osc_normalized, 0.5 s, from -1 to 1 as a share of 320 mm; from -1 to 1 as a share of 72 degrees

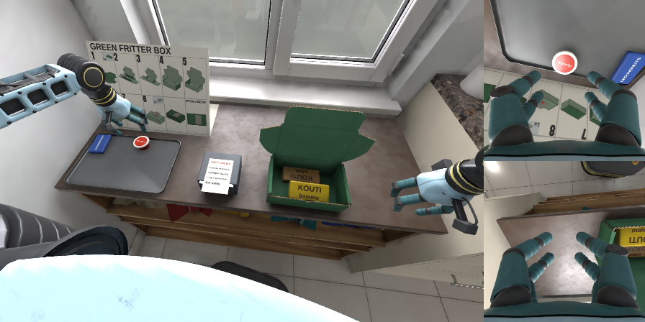R 409 -312 872, 9 1 -100, -10 99 0, 34, tips 18 -25 131, 19 25 131, -19 25 131, -19 -25 131. L 448 510 844, 16 6 -99, -40 92 -1, 67, tips 18 41 131, 19 -42 131, -19 -42 131, -19 42 131. Base. Head 17 56. Camera 120 22 1319, 53 16 -83, 29 -96 0

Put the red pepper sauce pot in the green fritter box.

[0.000, -0.001, 0.000, 0.000, 0.000, 0.000, 0.39, 0.000, 0.000, 0.000, 0.000, 0.000, 0.000, 0.000, 0.000, 0.000, 0.000, 0.000, 0.000, -0.002, -0.001, -0.007, -0.001, 0.005, 0.005, -0.18, 0.000, 0.006, 0.000, 0.000, -0.005, 0.000, 0.000, 0.001, 0.001, 0.000, 0.006, 0.000, 0.000, 0.000, 0.000, 0.000, 0.000]
